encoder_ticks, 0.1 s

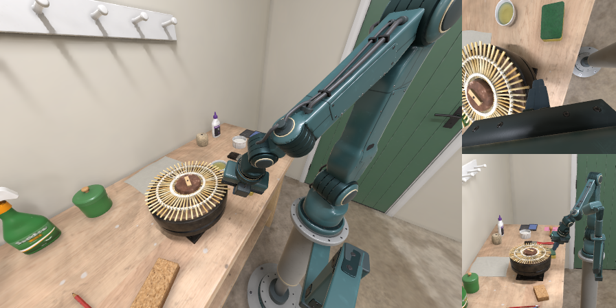R joints -57 -2 139 31 37 -76, 239 144 146, 37 -20 -91, -87 -42 -26, 0. Camera 70 427 505, 46 -69 -56, -83 -56 0
1397,2025,3632,2405,2464,1179,0

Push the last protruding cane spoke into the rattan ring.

1418,2050,3604,2402,2459,1161,0
